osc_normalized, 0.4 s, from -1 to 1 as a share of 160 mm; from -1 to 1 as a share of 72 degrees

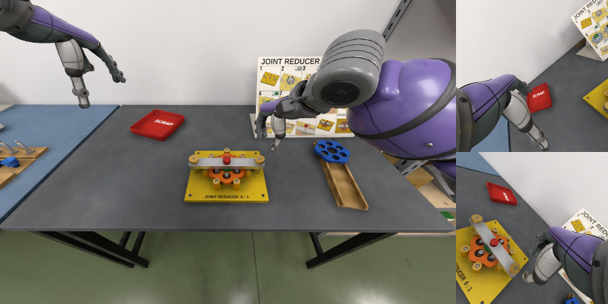R 489 -105 152, 0 0 -100, 94 34 0, 40, tips 15 19 124, 24 74 125, 7 74 125, -10 40 66. L 518 274 276, 5 3 -100, -100 9 -5, 96, tips 15 12 123, 23 -106 124, 6 -106 125, -10 -40 66. Base. Head 0 45. Camera 183 0 413, 71 0 -71, 0 -100 0

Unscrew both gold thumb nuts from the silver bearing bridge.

[0.000, 0.000, 0.000, 0.000, 0.000, 0.000, 0.17, 0.000, 0.000, 0.000, 0.000, 0.000, 0.000, 0.000, 0.000, 0.000, 0.000, 0.000, 0.000, 0.035, -0.527, -0.202, 0.007, -0.017, -0.097, -1.00, 0.000, 0.000, 0.000, 0.000, 0.000, 0.000, 0.000, 0.000, 0.000, 0.000, 0.000, 0.000, 0.000, 0.000, 0.000, 0.000, 0.000]
